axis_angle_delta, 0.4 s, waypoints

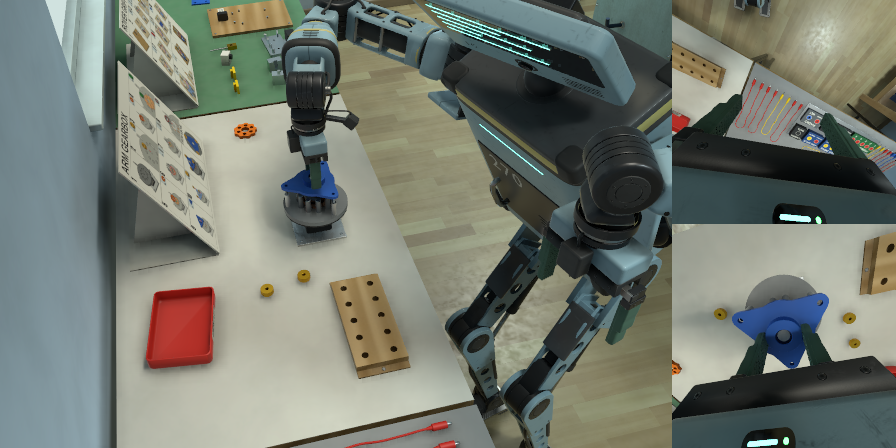R 403 -310 969, 0 1 -100, 27 96 0, 47. L 367 361 1221, 0 0 -100, 0 100 0, 110. Base. Camera 885 712 1894, -33 -64 -69, -87 49 -4

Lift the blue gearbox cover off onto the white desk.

right position: 0.6 -1.7 4.5; rotation: -0.26 0.93 0.26 0.1; gripper: 3.8
left position: 0.0 0.0 0.0; rotation: 0.91 0.24 -0.33 0.1
base: 0.0 0.0 0.0
